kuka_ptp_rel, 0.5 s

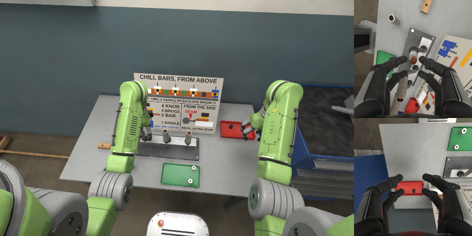R joints 13 -23 90 44 124 143 20, 473 -288 1024, 0 0 -100, -1 100 0, 40, tips 18 -28 147, 18 28 147, -18 28 146, -18 -28 146. L joints -2 -17 68 61 121 147 -40, 481 186 981, 0 0 -100, 96 29 0, 23, tips 19 20 146, 18 -20 146, -18 -20 147, -18 20 147. Torso joints 804. Base. Head 5 55. Camera 105 6 1640, 57 5 -82, 9 -100 0

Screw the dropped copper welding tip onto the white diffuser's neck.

L: PTP_REL {A1 0.47, A2 3.46, A3 -4.75, A4 2.48, A5 -2.38, A6 2.95, A7 18.23}
